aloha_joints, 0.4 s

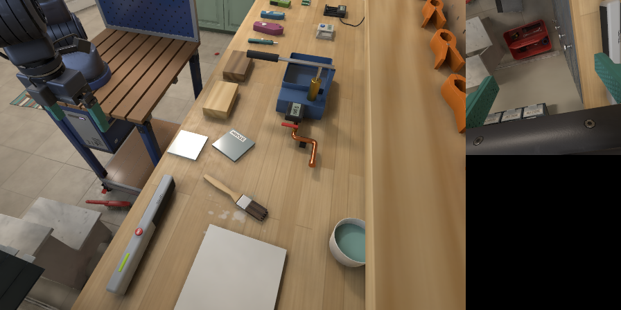R joints -46 15 0 103 1 62 47, 588 389 241, -1 1 -100, 2 100 1, 110. Camera 872 833 637, -58 -19 -79, -30 95 -1
[-0.799, 0.267, 0.006, 1.793, 0.013, 1.078, 0.821, 1.00]

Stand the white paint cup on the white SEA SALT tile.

[-0.820, 0.386, 0.033, 1.681, 0.193, 1.028, 1.019, 1.00]
